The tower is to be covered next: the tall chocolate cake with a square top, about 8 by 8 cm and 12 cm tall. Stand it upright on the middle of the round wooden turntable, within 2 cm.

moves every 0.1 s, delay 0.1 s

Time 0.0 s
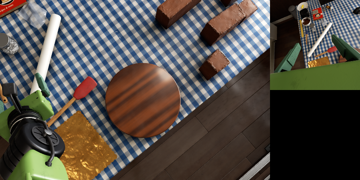C580 R429665281457567561582501557104e505549168

hold
B500500496
B500500487
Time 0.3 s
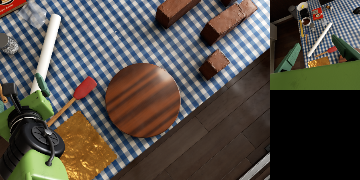C580 R430665282457567561583501556104e505549168

B500500474
B500500461
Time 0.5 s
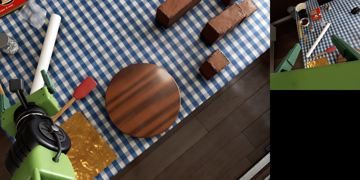C580 R434664285459567562584501555104e507549169

B500500449
B500500440
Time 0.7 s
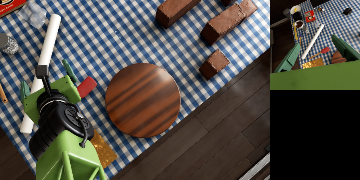C580 R449664294463567564587501549104e513549173

B500500433
B500500427
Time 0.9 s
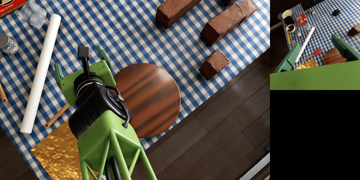C580 R472665305469567568591501540104e523549178

B500500424
B500500425
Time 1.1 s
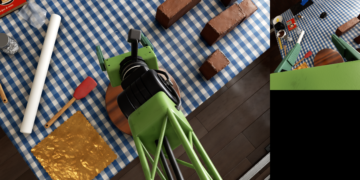C580 R500665315477567571595501530104e535549183

B500500427
B500500432
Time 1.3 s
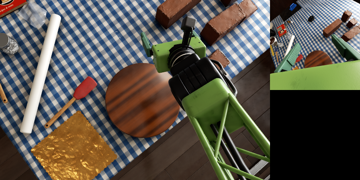C580 R529665322485567573598501519104e549549187

B500500439
B500500448
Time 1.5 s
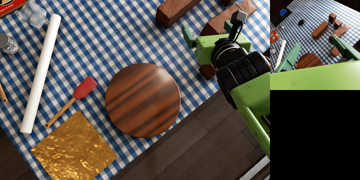C580 R555665325492567574600501509104e562549189

B500500458
B500500470
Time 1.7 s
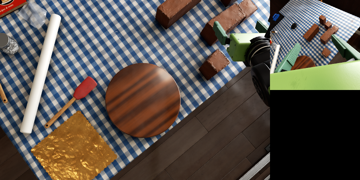C580 R575665326498567574600501501104e573549189

B500500483
hold
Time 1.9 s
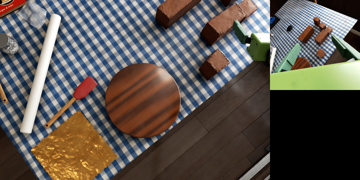C580 R585665325501567574600501497104e579549189

hold
hold
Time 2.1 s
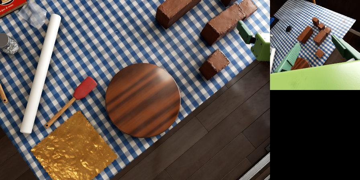C580 R586665325501567574600501497104e580549189

hold
hold
R501510497499498499500
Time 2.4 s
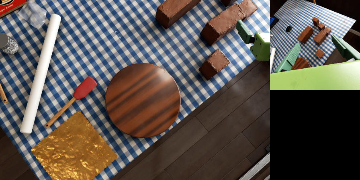C580 R586665325501567574600501497104e580549189

R503522495498496498500
R504533493498493497500
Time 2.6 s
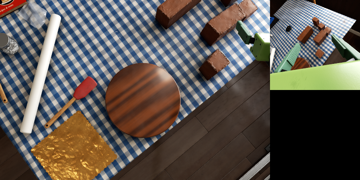C580 R586666325501567574600501498104e580549190

R504540492498491496500
R504545491498488496500
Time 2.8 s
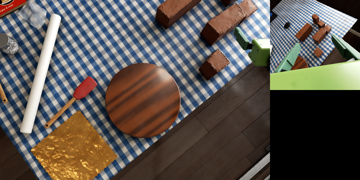C580 R587673324499568573600498503104e582552192

R503547491498485497500
R502546491498483498500
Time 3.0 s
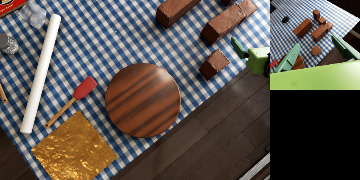C580 R588685321493570571599495514104e586558198

R501544492498483499500
R500543492498483500500
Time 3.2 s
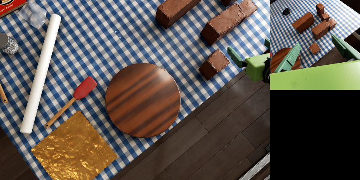C580 R588695319485571569596493527104e590563203

R500542492497484500500
R501542492496485501500
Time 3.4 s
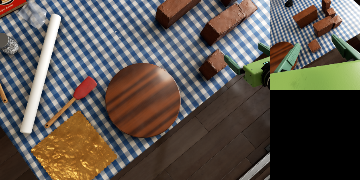C580 R588702318479572566593494536104e592565205

R500541492496485502500
R501537493497488502500
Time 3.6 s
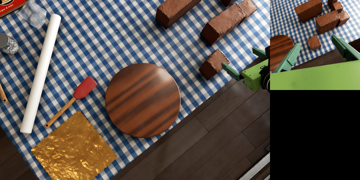C580 R588711316472574561588495547104e595571210

R501530495497491501500
R500523496497494501500
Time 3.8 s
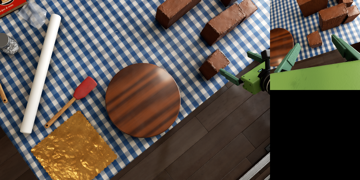C580 R589719315465575557583497555104e599577214

R501518497498496501500
R501510498
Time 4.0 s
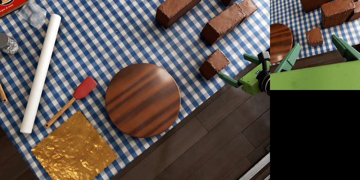C580 R589726314461576552580500560104e601582218

hold
hold
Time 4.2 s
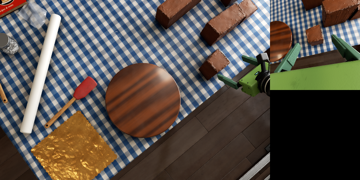C580 R589727314460576552580500561104e601583218

hold
R497509505
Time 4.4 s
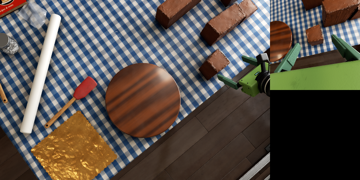C580 R589727313460576552580500561104e601583218

R493517510500499500500
R489525515499497500500
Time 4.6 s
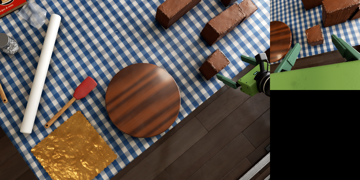C580 R588730315460576552579500561104e601584219

R488527517500497500500
R487530517500498500500
